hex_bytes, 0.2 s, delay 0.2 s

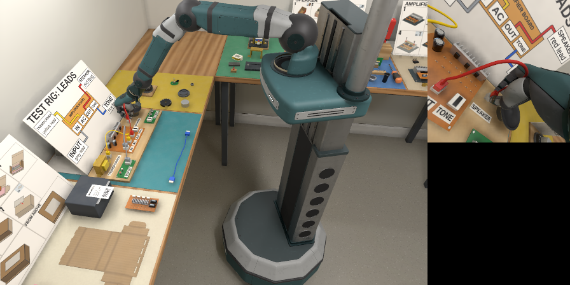R -407 860 1081, 2 99 11, -99 0 16, 1, tips 15 36 124, 16 60 125, 6 44 73. Base. Camera 1711, -1 69 72, 100 2 0

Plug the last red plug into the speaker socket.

80F804850800800800FFF8008008008008008008008017DE800800800
